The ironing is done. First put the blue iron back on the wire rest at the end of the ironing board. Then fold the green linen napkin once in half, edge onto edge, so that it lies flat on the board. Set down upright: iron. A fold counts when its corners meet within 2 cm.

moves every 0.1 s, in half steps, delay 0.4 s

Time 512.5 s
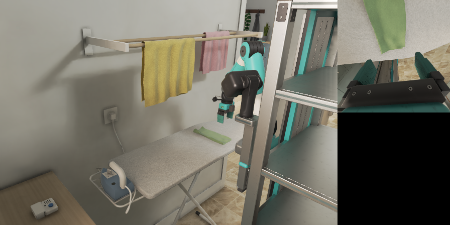C522 R585651603500600500570500571094e596540555

hold
hold
hold
hold
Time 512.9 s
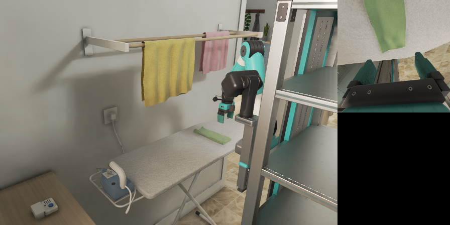C522 R586651603500600500571500571094e596540555

hold
hold
hold
hold
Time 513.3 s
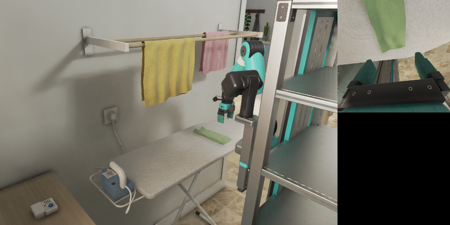C522 R586651603500600500571500571094e596540555

done
